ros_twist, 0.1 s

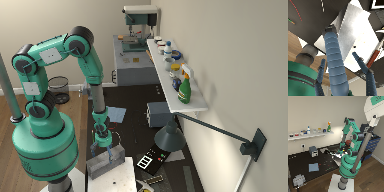R 218 -261 126, 0 0 -100, 68 -73 0, 128. Camera -526 -1082 1473, 64 46 -62, 60 -80 3

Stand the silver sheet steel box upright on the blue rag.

twist: {linear: {x: 0.000, y: 0.000, z: 0.000}, angular: {x: 0.00, y: 0.00, z: 0.00}}
gripper: {position: 0.088}
